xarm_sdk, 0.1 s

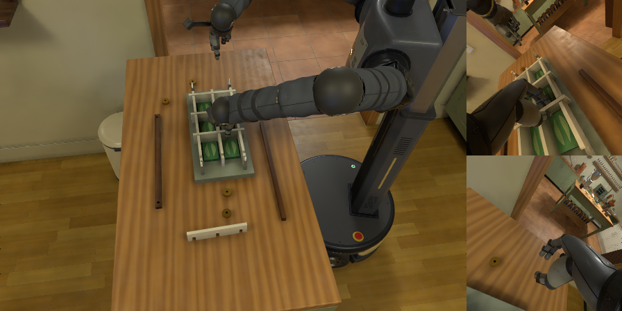R 572 -56 121, 0 0 -100, 27 -96 0, 34, tips 15 22 124, 24 71 126, 6 71 125, -10 40 66, -21 39 60. L 491 248 60, 0 0 -100, -28 96 0, 6, tips 15 -36 125, 24 -57 126, 7 -57 126, -10 -41 66, -21 -39 60. Base. Camera 365 1006 930, 9 -61 -79, -99 -14 0
right.set_servo_cartesian([572.5, -55.7, 120.7, -179.9, 0.0, 15.7])
right.set_gripper_position(297)
right.move_thumb(15.3, 22.3, 124.0)
right.move_index(23.7, 70.6, 125.6)
right.move_middle(6.3, 71.0, 125.4)
right.move_ring(-9.7, 40.4, 66.0)
right.move_little(-21.1, 39.0, 59.7)
left.set_servo_cartesian([491.4, 247.5, 60.5, -179.9, 0.0, -163.8])
left.set_gripper_position(56)
left.move_thumb(15.2, -35.9, 124.8)
left.move_index(24.0, -57.4, 125.9)
left.move_middle(6.7, -57.0, 126.1)
left.move_ring(-9.8, -40.6, 65.9)
left.move_little(-21.4, -39.3, 59.7)
base.move(0.0, 0.0, 0.0)

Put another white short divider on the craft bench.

right.set_servo_cartesian([572.5, -55.6, 120.7, -179.9, 0.0, 15.7])
right.set_gripper_position(292)
right.move_thumb(15.3, 22.4, 124.0)
right.move_index(23.6, 70.2, 125.5)
right.move_ring(-9.8, 40.0, 65.6)
right.move_little(-20.9, 39.1, 59.7)
left.set_servo_cartesian([490.5, 247.5, 63.3, -179.9, 0.0, -163.8])
left.set_gripper_position(22)
left.move_thumb(15.2, -37.5, 123.8)
left.move_index(23.9, -53.3, 125.4)
left.move_middle(6.6, -56.5, 125.5)
left.move_ring(-9.8, -40.7, 65.6)
left.move_little(-21.3, -39.4, 59.2)
